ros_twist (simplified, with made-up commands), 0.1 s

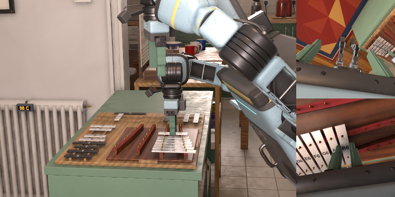R 353 -245 61, 0 0 -100, -31 -95 1, 19. L 471 146 366, 0 0 -100, 0 -100 0, 110. Base. Camera 679 1368 600, -14 -96 -25, -99 16 -3

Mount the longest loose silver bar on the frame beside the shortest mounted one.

right_twist: {linear: {x: 0.000, y: 0.000, z: -0.014}, angular: {x: 0.00, y: 0.00, z: 0.00}}
right_gripper: {position: 0.000}
left_twist: {linear: {x: 0.000, y: 0.000, z: 0.000}, angular: {x: 0.00, y: 0.00, z: 0.00}}
left_gripper: {position: 0.110}
cmd_vel: {linear: {x: 0.000, y: 0.000}, angular: {z: 0.00}}
